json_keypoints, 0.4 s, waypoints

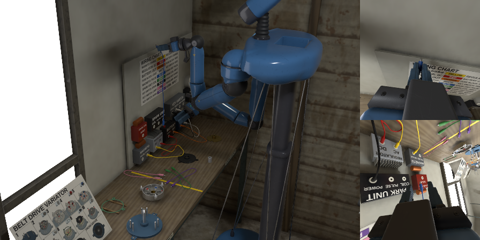R 506 -72 252, 54 68 -50, -78 62 0, 40. L 582 -1 694, 97 0 -25, 0 -100 0, 11. Base. Camera -463 1941 1256, 39 -82 -41, -90 -43 1
{"right": {"points": [441.5, -153.2, 311.8, 529.6, -90.7, 251.6, 482.9, -53.4, 251.6]}, "left": {"points": [466.2, -0.3, 724.2, 582.3, -16.1, 694.2, 582.4, 14.7, 694.3]}, "base": [0.0, 0.0, 0.000]}

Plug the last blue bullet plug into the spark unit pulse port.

{"right": {"points": [441.4, -153.3, 311.5, 529.6, -90.7, 251.3, 482.9, -53.4, 251.3]}, "left": {"points": [465.9, -0.1, 724.5, 582.0, -10.5, 694.6, 582.1, 9.5, 694.6]}, "base": [0.0, 0.1, 0.000]}
